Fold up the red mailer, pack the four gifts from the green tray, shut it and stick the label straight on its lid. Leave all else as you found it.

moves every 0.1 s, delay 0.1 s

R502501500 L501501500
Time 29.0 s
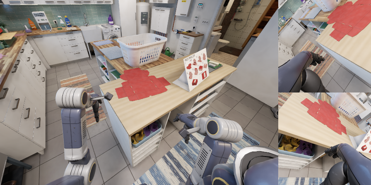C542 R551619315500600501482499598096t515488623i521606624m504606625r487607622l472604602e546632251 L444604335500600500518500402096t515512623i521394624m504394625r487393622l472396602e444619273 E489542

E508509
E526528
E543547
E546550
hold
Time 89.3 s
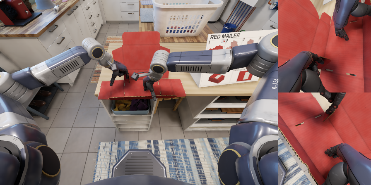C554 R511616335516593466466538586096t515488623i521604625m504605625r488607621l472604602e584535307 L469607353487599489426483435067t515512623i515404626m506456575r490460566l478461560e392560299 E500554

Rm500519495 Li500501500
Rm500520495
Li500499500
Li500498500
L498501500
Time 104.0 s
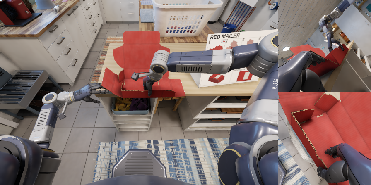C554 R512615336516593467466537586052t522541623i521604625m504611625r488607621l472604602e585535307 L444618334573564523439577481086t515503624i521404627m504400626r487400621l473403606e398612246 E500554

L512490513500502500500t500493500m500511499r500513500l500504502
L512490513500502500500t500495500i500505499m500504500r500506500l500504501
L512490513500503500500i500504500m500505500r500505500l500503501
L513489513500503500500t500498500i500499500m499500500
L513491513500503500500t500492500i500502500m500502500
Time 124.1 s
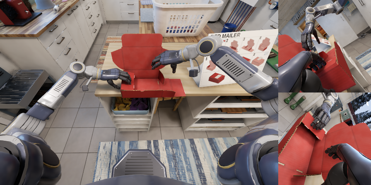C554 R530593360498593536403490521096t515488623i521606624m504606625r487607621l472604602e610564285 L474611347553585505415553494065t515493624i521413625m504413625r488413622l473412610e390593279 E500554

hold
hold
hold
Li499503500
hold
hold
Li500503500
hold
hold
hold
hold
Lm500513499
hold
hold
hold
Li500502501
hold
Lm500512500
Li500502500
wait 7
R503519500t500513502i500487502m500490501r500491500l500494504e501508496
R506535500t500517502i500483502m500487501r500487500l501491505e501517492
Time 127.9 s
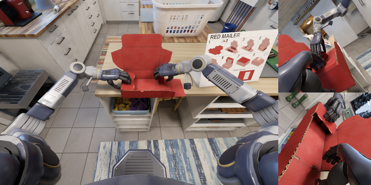C554 R532612360498593536403490521049t515515624i521579625m504579625r487581621l473583609e609575281 L474611347553585505415553494065t515493624i521413626m504413625r488413622l473412610e390593279 E500554

Rt500504500i500495500m500495500r500495500l500494500
R498501499t500504500i500495500m500495500
R496501499t500505500i500495500m500495500r500495500l500494500
R496501499t500504500i500495500m500495500r500495500l500494500 Lm500512499
R496501500t500504500i500495500m500495500r500495500l500494500
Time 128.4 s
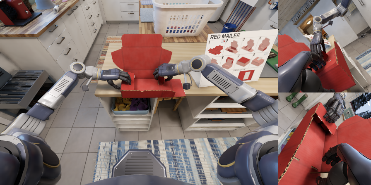C554 R531612360498593536403490521040t515519625i521574626m504574625r487575622l473576609e609575282 L474611347553585505415553494065t515493624i521413626m504413625r488413622l473412610e390593279 E500554

R496501500t500504500i500494500m500495500r500495500l500494500
R497501499t500504500i500495500m500495500r500495500l500495500
Rt500505500i500495500m500495500r500495500l500495500
Rt500505500i500494500m500495500r500495500l500495500
Rt500505500i500495500m500495500r500495500l500495500
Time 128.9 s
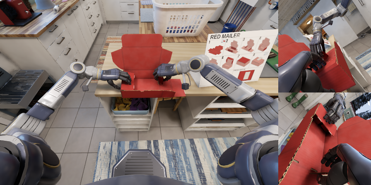C554 R530612360498593536403490521025t515525625i521565626m504566625r487567622l472567609e609575282 L474611347553585505415553494065t515493624i521413626m504413625r488413622l473412610e390593279 E500554

Rt500506500i500494500m500495500r500495500l500495500 Lm500512500
Rt500506500i500494500m500495500r500495500l500495500
Rt500506500i500494500m500495500r500495500l500495500
Rt500506500i500494500m500495500r500495500l500495500
Rt500506500i500494500m500495500r500495500l500495500
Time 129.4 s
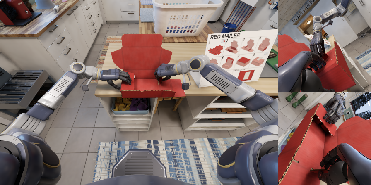C554 R530612360498593536403490521008t515534625i521556626m504557625r487560622l472558609e609575282 L474611347553585505415553494065t515493624i521413626m504413625r488413622l473412610e390593279 E500554

Rt500501500i500494500m500495500r500499500l500495500
Rm500495500l500495500
Rt500505499i500497499m500499500r500498499l501494500
Rt502522493i499491496m500497498r501497499l501499500 Li500503500
Rt504536484i499484492m501493496r501495498l501499500
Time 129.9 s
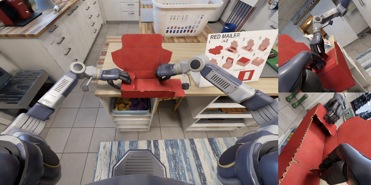C554 R530612360498593536403490520000t515537625i520549625m504555626r487560622l472553609e609575282 L474611347553585505415553494065t515493624i521413625m504413625r488413622l473412610e390593279 E500554

Rt505541477i499481489m501489493r501493497l501498499
Rt505538479i499480489m501488493l502498499
Ri500478489m501487493 Lm500513500
Rl501499500
hold
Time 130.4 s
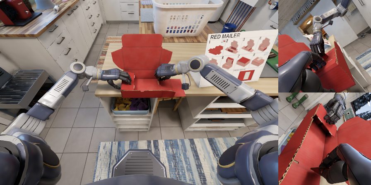C554 R530612360498593536403490520000t515539624i520550625m506554625r487559622l473551609e609575282 L474611347553585505415553494065t515493624i521413625m504413625r488413622l473412610e390593279 E500554

R501503500 Li500503499
R501504499 Lm500513499
R502505498 L499510499
R502506497 L498510499498500504500
R501507497499500500500 Li500502501
R501508496
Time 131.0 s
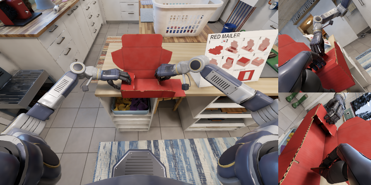C554 R529613358497593536402490520000t515539624i520550625m506554625r487559621l473550609e609575281 L473613347551586504414551494060t515493624i521415625m504421625r488413622l473412610e390593279 E500554

R502507498 Li500499501m500504500
R502507498t507537479i498478488r501495498 Li500498500m500501500
R502506499499501500500 Lm500499500
R501505499 L500502500m500498500
Lm500497500
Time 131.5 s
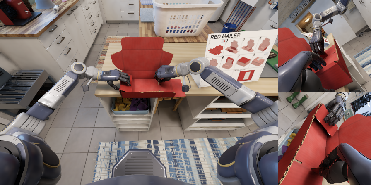C554 R530613358497593537403489520000t515539624i521549625m506554625r488559621l473549608e609576280 L473613347550587504414550493061t515493624i521413625m504420625r488413622l473412610e390592279 E500554

Lm501496500
Rr500496499l501501500 Lm501496500
Lm501497500
Lm500498501
Lm500498501
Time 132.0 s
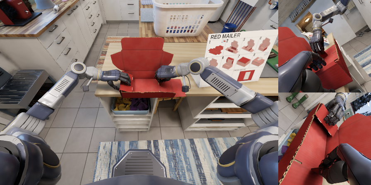C554 R530614358497593537403489520000t515539624i521549625m506554625r488559621l473549608e609576280 L473613347550587504414550493064t515493624i521413625m505414625r488413622l473412610e390592279 E500554

hold
hold
L502504501500501507500t500495500i500505500r500505500l500502500
L503508503499502515500l500502500
L503509503499503518500t500495500i500501500r500505500l499501499
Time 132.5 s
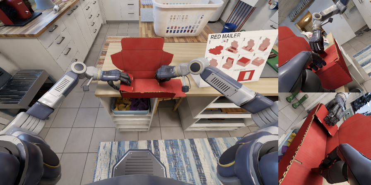C554 R530614358497593537403489520000t515539624i521549625m506554625r488559621l473549608e609576280 L474615347541591502409541495061t515490624i521415625m505413626r488416622l473416611e390588283 E500554

L502509504499502518500t500496500i500498500r500499500l499498499
L501507504499502515500t500496500r500499500l499497498
L499505505500501513500t500496500l499497498e503477517
L497504505500501511500t500496500l499492498e503479515
Rt508537480i497478488l502502501 L496504505500501511500t500496500
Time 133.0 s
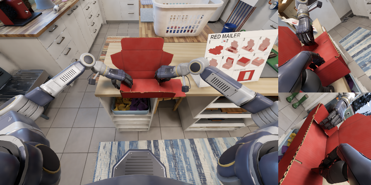C554 R530614358497593537403489520000t515539624i521549625m506554625r488559621l473549608e609576280 L473618350516599501401516497057t515485624i521413625m505413626r488415621l473418611e391576293 E500554

L497504504500501511500
L497504505500501511500t500497500
L497504505500501510500t499497500
L497504504500501510500
Lt500498500
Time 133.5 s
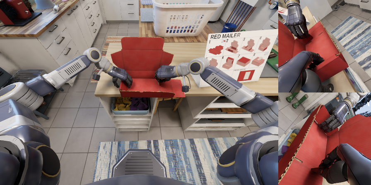C554 R530613358497593537403489520000t516539624i521549625m506554625r488559621l473548608e609576280 L470620353495600500400495500052t515480624i521413625m505413626r488415621l472410609e395569299 E500554

L500502501500500502500t500498500
Lt500498500
Lt500498500
Lt500498500
Rt508537479i497477487m499487493l503502500 Lt500498500
Lt500498500
Lt500498500
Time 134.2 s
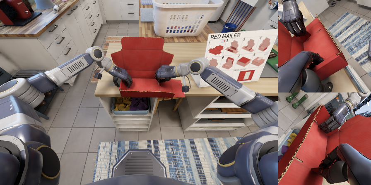C554 R530614358497593537403489520000t516539624i521549625m506554625r488559621l473548608e609576280 L470620353493600500400493500048t515476624i521413625m505413626r488415621l472410609e395568300 E500554

Rl503504501 Lt500498500
Lt500498500
Lt500498500
Lt500498500
hold
Lt500498500
Rl504505501
Lt500498500
hold
Lt499498500
Rr500496499l505506501
Lt500498500
Lt500498500
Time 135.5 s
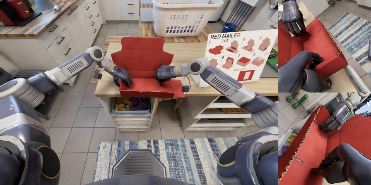C554 R530614358497593536403489520000t516539624i521549625m506554625r488559621l473549607e609576280 L470620353493600500400493500041t515469624i521413625m505413626r488415621l472410609e395568300 E500554

Rl505508501
L499501499
L498501499t500500499i500503500m499501499
Rt509537479l504510502 Lt501488496i499510500m500505499r500502500
Lt503475489i499517499m500509499r500504500l500501500
Lt504467483i499522497m500511498r500506500l500502501
Lt503477487r500506500
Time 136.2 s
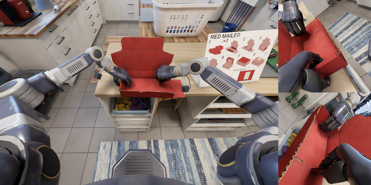C554 R530614358497593537403489521000t516539624i521550625m506554625r488559621l473550606e609576280 L469620353493600500400493500013t517452618i520426625m504421624r488418621l472411609e395568299 E500554

Ri497476486l504511503 Lt502480490i500515497m500508499r500505500l500502501
Lt501484492i500513497m500507499r500505499
Lt501483492i500514497r500505499l501500500
Lt501482491i500516496m500505499r500505499l500499500
Lt501481490m500505499r500504500
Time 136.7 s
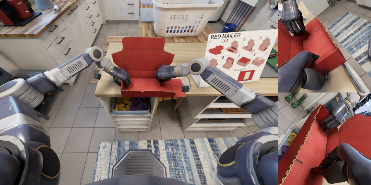C554 R530614358497593537403489521000t516539624i521550625m506554625r488559621l473550606e609576280 L469620353493600500400493500005t517448618i521429625m504427623r488426621l473412610e395568299 E500554

Ri497475486r500496499l505512503 Li500517495m500506499r500504500
Lt501480488
Lm500506498r500504500
Rt508536480r501495498l505514503 Lt501479488i499517495m500506498
hold
Lr500504499
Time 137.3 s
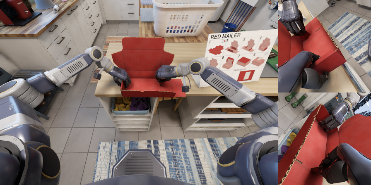C554 R530614358497593537403489521000t516539624i521550625m506554625r488559621l473550606e609576280 L469620353493600500400493500004t517448619i521429625m504428624r488428621l472412610e395568299 E500554

Lm501507498r500505499
Li500518495
hold
hold
Ri497474485m499486493l505515503
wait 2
Rm501489494l506516503
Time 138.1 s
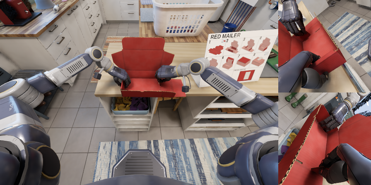C554 R530614358497593537403489521000t516539624i521550625m503554625r488559621l472550606e609577280 L469620353493600500400493500004t517448620i521430625m505429624r487429621l472412610e395568299 E500554

R500501499500500500500
hold
hold
hold
R500501499500500500500 Lt500479488m500507498r501505499
hold
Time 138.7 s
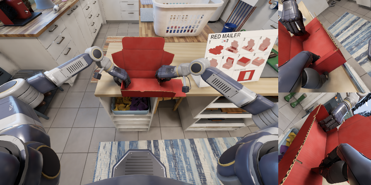C554 R530613358496592538403487522000t516540624i521550625m504555625r488559622l473552606e610577278 L469620353493600500400493500004t517448620i521430625m505429624r488429621l472412610e395568299 E500554

Ri497473484m501487493l507515503
hold
Rt506528487i498479489m500490495r500496499l506509502 L501501499
Rt502510497i499493497m500497499r500499500l502504501 L502501500500500500500
Rt500499500i500501500m500501500r500501500l500501500 L502502501
Rt500498500i500502500m501502500r500502500l500503501 L502502502500501500500
R500497498499499499500t501497500i500503500m500503500r500504500l499505501 L501503501
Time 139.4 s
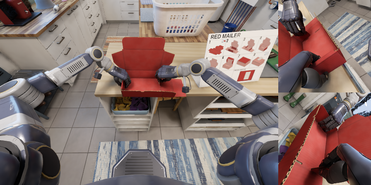C554 R530613358497592538403488521002t515537624i521552626m504556626r488561622l472551605e610577279 L470620353493600500400493501004t517449620i521430625m504429624r488429621l472412610e396569300 E500554

R500480494497499498500t501496500i500503500m500504500r500505500l503506501 L501503501
R499464489t500489500i500516500m500512500r500510500l502518503 L501504502500501500500
R497462483499502500500t499482500i500523500m500514499r500517500l501525504e507477500 L501504502
R494471481499506502500t499480500i500519500m500516500r500515500l499529502e507480497 L501505502
R490485484498511503500i500514500m500513500r500512500e505485498 L501506502500500501500
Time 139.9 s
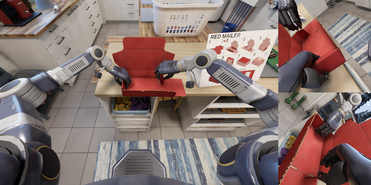C554 R529598351498594535404488525037t515520625i521573626m504572625r488578622l473580610e612568279 L470621355494600500400494503004t517448620i521430625m504429624r488429621l472412610e397569301 E500554

R487496488498516505500r500503500l500507499e502490500 L500506502500501501500t499480489
R487501491498518505500l499500499e500494502 L500506502
R487502491498518505500l500496500
R486502491498518505500
R486502490497518505500l500497500
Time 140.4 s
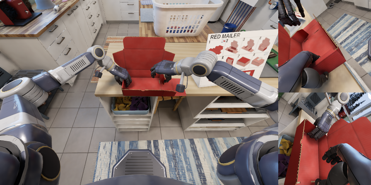C554 R523597346500595532416483551052t515513624i521580626m504580625r488581622l472585609e612566281 L470621355494600500400494504004t517449620i521430625m505429624r488430621l472412610e397569301 E500554

R486501490497518506500
R486501490498518506500 Lt499479488m500507497
R486501490498518505500
R487501490498518505500
R487501491498518505500e480504522
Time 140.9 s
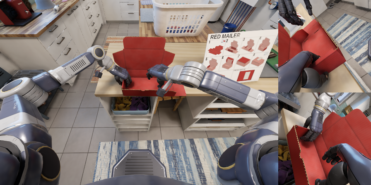C554 R514598340501596528442478579052t515513624i521580626m504580625r488581622l472582609e605571289 L470621355494600500400494504003t517449620i521430625m504430623r488430621l472412610e397569301 E500554

R487502491497518505500e477502524
R486502490497518505500e474503525
R486502490498518505500e470503525
R487502490498518505500
R487502490498517504500
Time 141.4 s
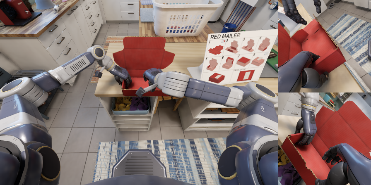C554 R507598335499597524475477594052t515513624i521580626m504580625r488581622l472582609e591574301 L470620355494600500400494504003t517449620i521430625m504430623r488430621l472412610e398569301 E500554

R485502492498516504500
R481503493498514504500
R473505498498508502500
R465506502499503500500e461495517 Lt499480488m500507498r500505498
R462507504
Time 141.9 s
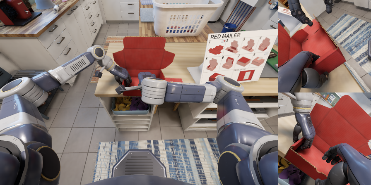C554 R496599333499598520495479598052t515513624i521580626m504580625r488581622l472582609e571575311 L470620355494600500400494504003t517449620i521430625m504430623r488430621l472412610e398569301 E500554

R462507504
R462507504
R465507504e467497505 Lt499480489r500504499
R478505502
hold
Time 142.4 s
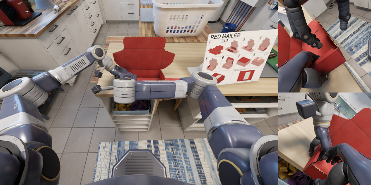C554 R477602335500598520495480598052t515513624i521580626m504580625r488581622l472582609e553574315 L471621355494600500400494504003t517449620i521430625m504430623r488430620l472412610e398569301 E500554

R501500500
hold
hold
hold
R502504502
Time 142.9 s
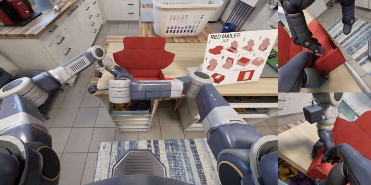C554 R476602335499598521495479598052t515513624i521580626m504580625r488581622l472582609e553574315 L471621355494600500400494504003t516449620i521430625m504430623r488430620l472412610e398569301 E500554

R504508504
R503510503
R502509501
R501510500
R501513500
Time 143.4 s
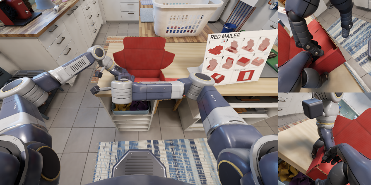C554 R477605337498597523495477597052t515513624i521580625m504580625r488581622l472582609e555576315 L470621356494600501400494504004t516449620i521430625m504430623r488430620l472412610e398569302 E500554

R501516500
R501518500
R501518501
R501518501
Ri501499501
